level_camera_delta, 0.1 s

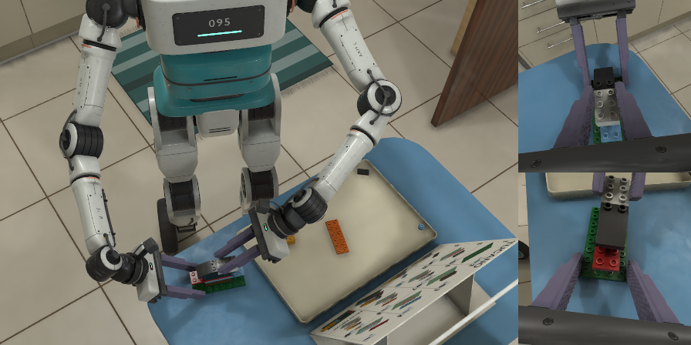R -113 1445 683, 71 68 18, 24 0 -97, 62. L -48 1373 699, -73 65 -20, -26 0 97, 30. Base. Camera 1462, 2 82 57, 100 -3 0

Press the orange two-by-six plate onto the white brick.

R500503500500500500490 L500501500500501499515 B500500500
